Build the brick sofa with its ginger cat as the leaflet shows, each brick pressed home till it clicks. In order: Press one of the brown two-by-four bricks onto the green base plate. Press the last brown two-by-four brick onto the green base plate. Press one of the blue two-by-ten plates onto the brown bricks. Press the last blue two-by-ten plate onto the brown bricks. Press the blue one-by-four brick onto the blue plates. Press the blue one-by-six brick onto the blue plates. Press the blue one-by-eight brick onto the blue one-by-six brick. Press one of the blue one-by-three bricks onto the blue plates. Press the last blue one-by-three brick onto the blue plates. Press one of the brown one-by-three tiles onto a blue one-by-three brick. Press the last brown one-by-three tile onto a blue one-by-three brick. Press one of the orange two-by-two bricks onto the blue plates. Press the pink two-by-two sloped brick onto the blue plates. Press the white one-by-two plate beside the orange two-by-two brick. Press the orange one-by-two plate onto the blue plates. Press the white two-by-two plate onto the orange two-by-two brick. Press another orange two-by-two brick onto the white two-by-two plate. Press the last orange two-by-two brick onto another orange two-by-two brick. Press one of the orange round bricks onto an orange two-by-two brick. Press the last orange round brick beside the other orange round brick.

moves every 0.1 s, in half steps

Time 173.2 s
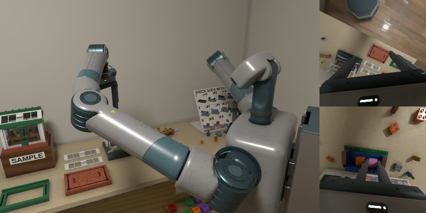C521 R621681621500600500408500462030e573563572 L435604496500600500444500417128e444567416

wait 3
R501498498
hold
hold
R500498500
R498498499
R498498499
R498498499
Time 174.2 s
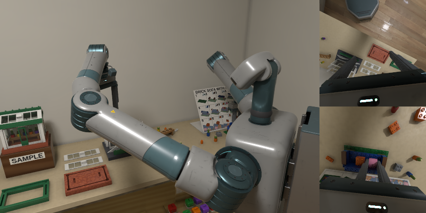C521 R620682622500600500408500462030e573563573 L435604496500600500444500417128e445567416

R498502499500498500500
R498508499
R499514498
R501518498
hold
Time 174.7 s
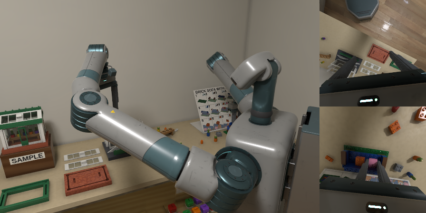C521 R620683622500600500408500461030e573564573 L435604495500600500444500417128e445567416

hold
R501504498
R501498498
R499496498
hold
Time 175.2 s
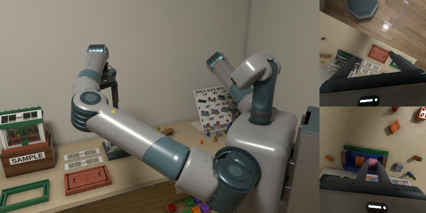C521 R620683622500600500408500461030e573564573 L435604496500600500444500417128e445567416

hold
hold
R501496496
hold
R501496498500500500514
R501496498500500500505
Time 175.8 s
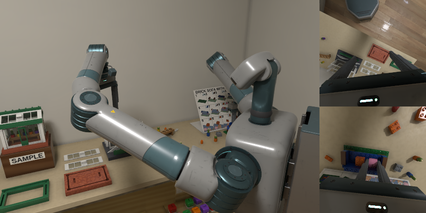C521 R620683622500600500408500461039e573564573 L435604496500600500444500417128e445566416

hold
hold
R501494496
R501478496
R499456496
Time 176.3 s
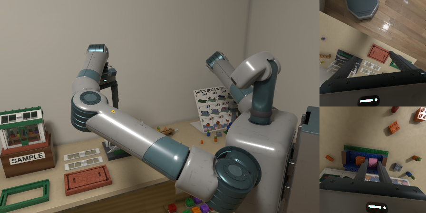C521 R620681622500600500408500461035e573563572 L435604496500600500444500417128e444567416

R488428492500498500500
R472412488500494500500e471450463
R440418477500486500500
R411440469500478500500
R391462465500474500500
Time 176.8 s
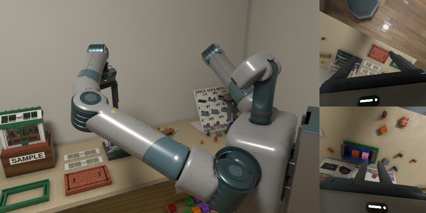C521 R611666619500600500411500454035e565552563 L435604496500600500444500417128e445567416

R382474469500470500510
R378482476498470499500e428486446
R378484484498470499500e433494450
R376488490499472502500
R374492496499472502500
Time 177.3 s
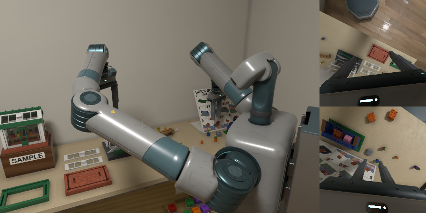C521 R580662614500600500425500433045e549549551 L435604496500600500444500417128e445567416

R376498504499472502500
R378506513500472500500
R380514526499474502500e457540492
R382522533499476502500e463550504
R390530544499478502500e473558515
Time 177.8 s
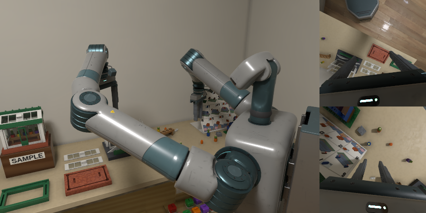C521 R553665619501600499441500419045e537556546 L435604496500600500444500417128e445566416

R395536549501478502500e474572524
R399540556501480502500e473590528
R401544557501482502500e475602530
R409546555502484501500e484604535
R420548548501486502500e498594537
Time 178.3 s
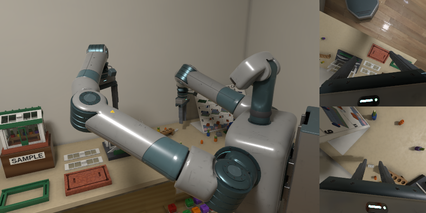C521 R530675632501600499453500411045e531575551 L435604496500600500444500417128e445566416

R443546534501490502500e507572533
R465542521501492502500e507558525
R485532510
R495520503
R501510498
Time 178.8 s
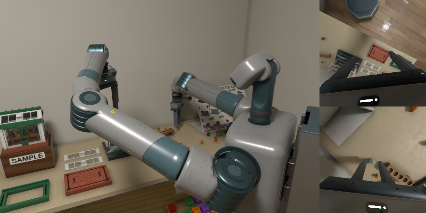C521 R524683636500600499458499409045e532586556 L435604496500600500444500417128e445566416

hold
hold
R501496498
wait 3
R500500500502502501500
R498506501502504501500
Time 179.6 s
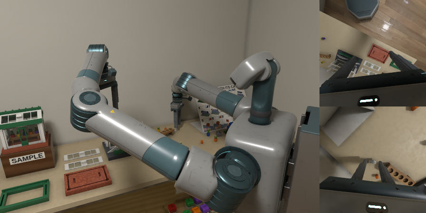C521 R524683636500600500457500410045e532586556 L435604496500600500444500417128e445566416

R498514499
R500522500
R502524499e494538500
R503524497
R501518496
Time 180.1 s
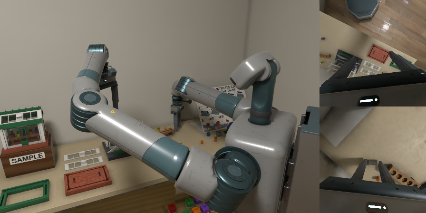C521 R523689636500600500456500410045e531591556 L435604496500600500444500417128e445566416

R499512496
hold
hold
R501496498
R501496498500500500460
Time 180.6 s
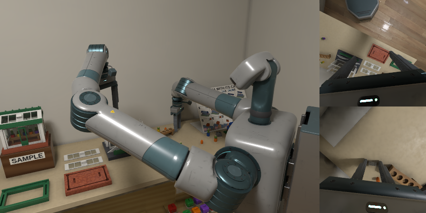C521 R523690636500600500456500410043e530593556 L435604496500600500444500417128e445566416

R501496498500500500460
R501498498500500500472
hold
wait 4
R503476497
R505454495
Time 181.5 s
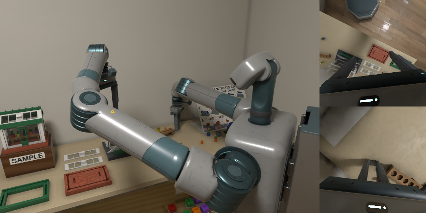C521 R523690637500600500456500410024e531592556 L435604496500600500444500417128e445566416

R516422488502504501500
R534408476501508498500
R560408463500514500500e495420467
R583424451498520499500e499422468
R599446443498524499500e502426470
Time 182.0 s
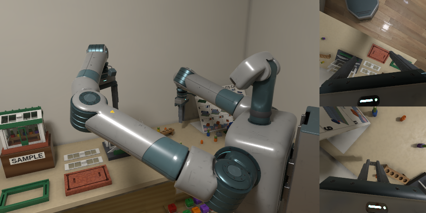C521 R533672631499600501449500414024e529576550 L435604496500600500444500417128e445566416

R607462439499526498500e503440474
R613474439499526498500e506450479
R615480439499526498500e512456487
R618484444498526499500
R621484453498524499500
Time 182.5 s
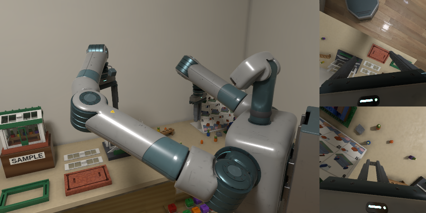C521 R557666618499600501433500426024e532562545 L435604496500600500444500417128e445566416

R624484465499524498500
R627484478499522498500e544478529
R627484492499520498500
R627484505500516500500
R626486517500514500500
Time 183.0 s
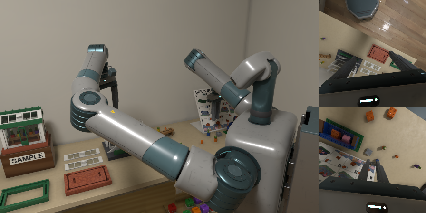C521 R586663615500600500422500438024e543556552 L435604496500600500444500417128e445566416

R624488523500514500500
R624494523501516498500e578508555
R626500519501518498500
R626508511501520498500
R626516503501522498500
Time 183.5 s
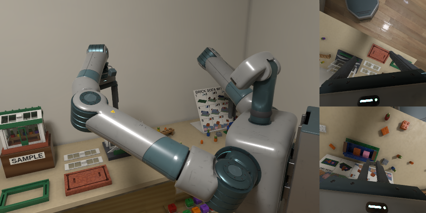C521 R614662620500600499414499449024e562557565 L435604496500600500444500417128e445567416

R617526498502522501500
R604534494502522501500e570526541
R571542493501516498500e549526531
R539544494e527528522
R514534496e509524513
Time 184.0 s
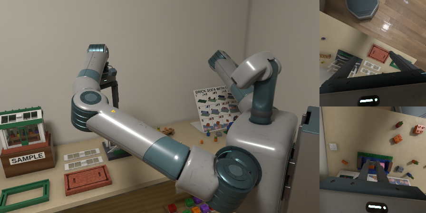C521 R634671619500600499408500461024e576562573 L435604496500600500444500417128e444566416

R503520497e502518509
R501508496e499510504
R501504496e499508504
Re499506502
hold
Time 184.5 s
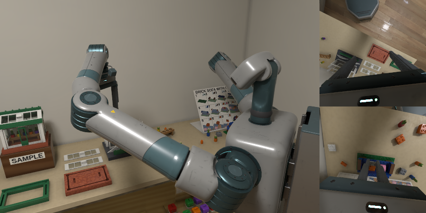C521 R634674619500600500408500461024e576564574 L435604496500600500444500417128e444567416

hold
hold
R501496498
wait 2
R499500498
R499504498
R499520496
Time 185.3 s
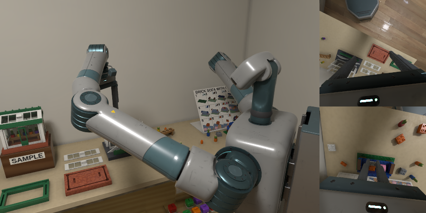C521 R634675619500600500408500461024e576564574 L435604496500600500444500417128e445567416

R501534496
R501534496
R500520500
R498508501
R498502501
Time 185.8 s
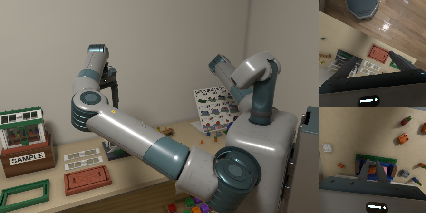C521 R634681619500600499408500461024e577568576 L435604496500600500444500417128e445567416

R499502502
R500502500
hold
hold
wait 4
R499498498501498502500
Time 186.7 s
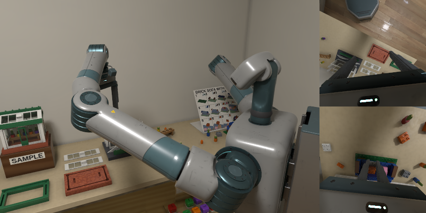C521 R634681620500600500408500461024e577569576 L435604496500600500444500417128e445567416

hold
R497500497
R499504498500500500500
R499508498
R499512498
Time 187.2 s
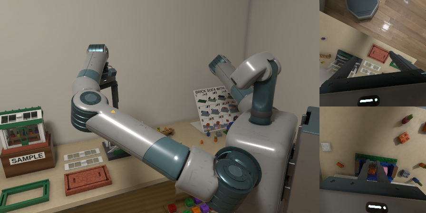C521 R634682620500600500408500460024e577569576 L435604496500600500444500417128e445567416

R499514498
hold
hold
R499506498
R499500498
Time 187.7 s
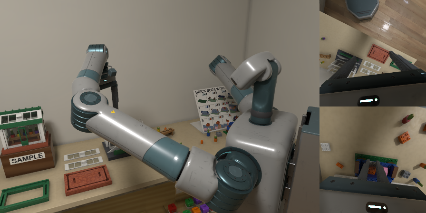C521 R634682620500600500408500460024e577569576 L435604495500600500444500417128e445567417

hold
hold
hold
R501496498
hold
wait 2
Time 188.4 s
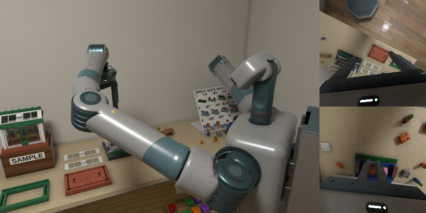C521 R633682620500600500408500460024e577569576 L435604496500600500444500417128e445567416

R501496496500500500515
R501498496500500500507
hold
hold
R501496498
R499480498
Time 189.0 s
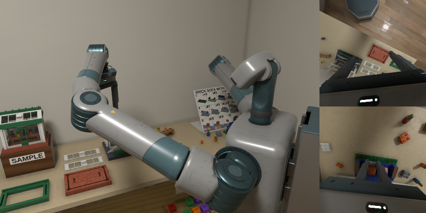C521 R634682620500600500408500460031e577569576 L435604496500600500444500417128e445567416

R498458499
R502432501500508500500
R507418504500516500500
R514426510500528500500
R521450514500538500500e506500502
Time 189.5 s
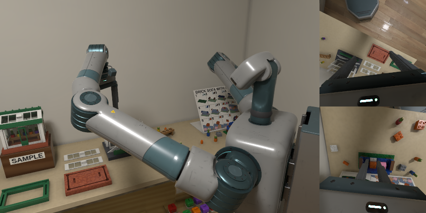C521 R634669621500600500405500469031e575564574 L435604496500600500444500417128e445567416

R524472517500544500500
R525482515500546500503
R524486517500546500500
R524488517500546500500
R524492517500546500495
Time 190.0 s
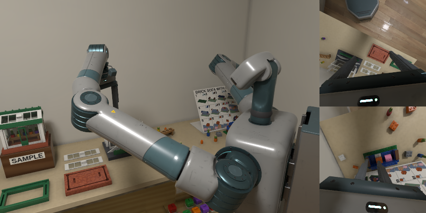C521 R640665626500600499400500504034e578568576 L435604496500600500444500417128e445567416

R524494517502546501500
R526496520502544501500e521524514
R525498522502544501500e521522512
R527500522500546500500e523526513
R527502522500546500500e525530515
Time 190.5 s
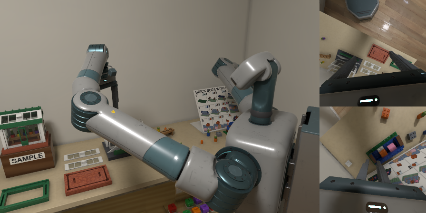C521 R645664631500600500408500539029e583573579 L435604496500600500444500417128e445567416

R529504523500546500500e527530514
R530506525500544500500
R528508525502546501500
R528510525502546499500
R527512522502546501500
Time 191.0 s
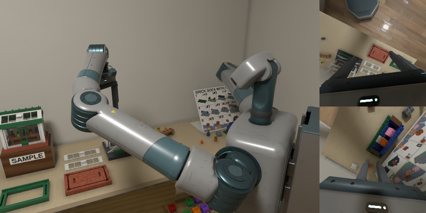C521 R652667637500600500428500569029e590580582 L435604496500600500444500417128e445567416

R525512522500544500500
R524514519500546500500
R522514519502546501500
R522516517502546501500e527526506
R520516516502544501500e529524506
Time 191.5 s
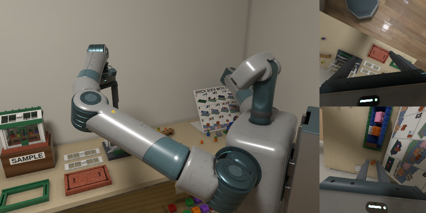C521 R657670642500600500457500590029e596587585 L435604496500600500444500417128e445567416

R519516514500544500500e527528506
R517518513500546500500e526530505
R518520511500546500500e524528503
R516520511502546501500
R516520511502544499500
